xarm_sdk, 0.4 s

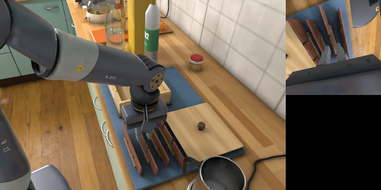R 409 40 987, 0 0 -100, -98 21 0, 20. Camera 184 -292 1499, 41 63 -66, 84 -54 1
arm.set_servo_cartesian([409.3, 40.2, 987.4, -180.0, 0.0, -102.4])
arm.set_gripper_position(157)

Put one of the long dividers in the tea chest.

arm.set_servo_cartesian([409.0, 40.4, 958.9, -179.9, 0.0, -102.4])
